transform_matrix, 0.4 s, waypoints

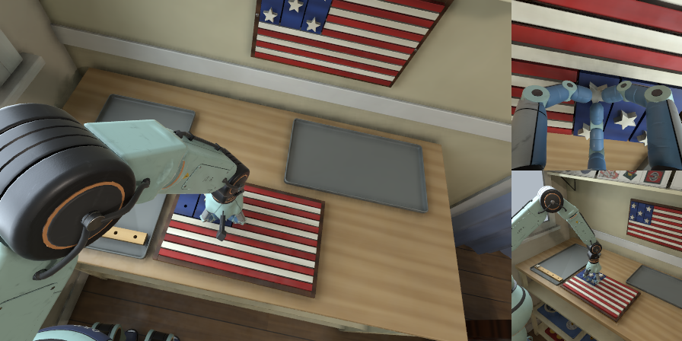R 422 -265 877, 0 0 -100, 40 91 0, 14, tips 0 -15 132, 13 8 132, -13 7 132. Base. Camera 160 -308 1647, 47 -3 -88, 14 -99 10
matrix: -0.915 0.403 0.001 0.422 0.403 0.915 -0.002 -0.265 -0.002 -0.001 -1.000 0.877; gripper: 0.014; thumb: 0.000 -0.015 0.132; index: 0.013 0.008 0.132; middle: -0.013 0.007 0.132
base: 0.000 0.000 0.000

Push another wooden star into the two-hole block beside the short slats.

matrix: -0.915 0.403 0.001 0.423 0.403 0.915 -0.002 -0.265 -0.002 -0.001 -1.000 0.866; gripper: 0.003; thumb: 0.000 -0.010 0.133; index: 0.008 0.005 0.133; middle: -0.007 0.004 0.132
